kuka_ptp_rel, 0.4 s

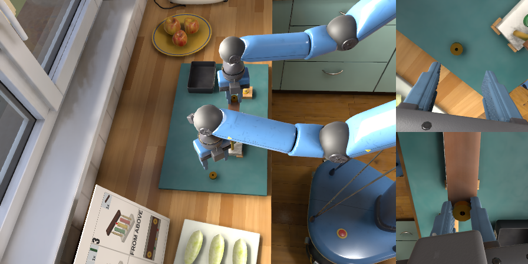R joints -23 41 58 0 -100 -85, 617 18 142, 0 0 -100, 95 32 0, 25. L joints 4 34 70 0 -104 126, 630 254 134, 0 0 -100, -76 -64 0, 56. Torso joints 844. Camera 457 696 1066, 23 -48 -85, -96 -26 -11

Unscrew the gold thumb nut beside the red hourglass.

R: PTP_REL {A1 -0.03, A2 -0.07, A3 0.15, A4 -0.05, A5 -0.05, A6 -38.16}
R: GRIP(0.3)
